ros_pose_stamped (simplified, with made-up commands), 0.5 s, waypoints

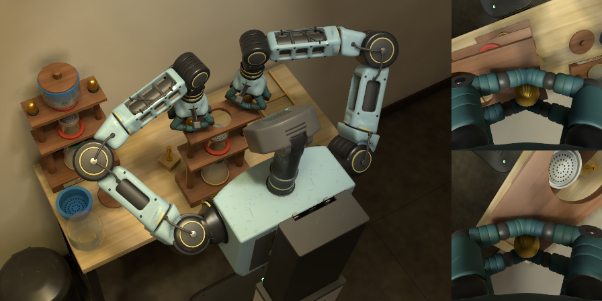R 341 -89 335, 0 0 -100, 78 63 0, 0, tips 19 -4 108, 19 3 108, -19 4 108, -19 -3 109. L 345 81 336, -1 0 -100, 32 95 0, 0, tips 19 3 108, 19 -4 108, -19 -4 109, -19 4 108. Camera -500 546 1671, 46 -32 -83, -50 -87 6
right_pose: {position: {x: 0.3406, y: -0.0888, z: 0.3346}, orientation: {x: -0.431, y: -0.902, z: 0.001, w: 0.001}}
right_gripper: {position: 0.0000}
right_thumb: {thumb_x: 0.0186, thumb_y: -0.0041, thumb_z: 0.1084}
right_index: {index_x: 0.0186, index_y: 0.0028, index_z: 0.1076}
right_middle: {middle_x: -0.0186, middle_y: 0.0038, middle_z: 0.1079}
right_ring: {ring_x: -0.0186, ring_y: -0.0035, ring_z: 0.1087}
left_pose: {position: {x: 0.3448, y: 0.0806, z: 0.3356}, orientation: {x: -0.163, y: -0.987, z: 0.001, w: 0.004}}
left_gripper: {position: 0.0000}
left_thumb: {thumb_x: 0.0186, thumb_y: 0.0033, thumb_z: 0.1082}
left_index: {index_x: 0.0186, index_y: -0.0040, index_z: 0.1076}
left_middle: {middle_x: -0.0186, middle_y: -0.0037, middle_z: 0.1086}
left_ring: {ring_x: -0.0186, ring_y: 0.0037, ring_z: 0.1078}

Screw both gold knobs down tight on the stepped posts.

right_pose: {position: {x: 0.3410, y: -0.0889, z: 0.3344}, orientation: {x: -0.904, y: -0.427, z: -0.002, w: -0.001}}
right_thumb: {thumb_x: 0.0186, thumb_y: 0.0033, thumb_z: 0.1027}
right_index: {index_x: 0.0186, index_y: -0.0070, index_z: 0.0998}
right_middle: {middle_x: -0.0186, middle_y: -0.0063, middle_z: 0.0999}
right_ring: {ring_x: -0.0186, ring_y: 0.0065, ring_z: 0.0997}
left_pose: {position: {x: 0.3453, y: 0.0805, z: 0.3345}, orientation: {x: -0.750, y: -0.661, z: 0.001, w: 0.002}}
left_thumb: {thumb_x: 0.0186, thumb_y: -0.0026, thumb_z: 0.1043}
left_index: {index_x: 0.0186, index_y: 0.0044, index_z: 0.1024}
left_middle: {middle_x: -0.0186, middle_y: 0.0052, middle_z: 0.1016}
left_ring: {ring_x: -0.0186, ring_y: -0.0039, ring_z: 0.1023}
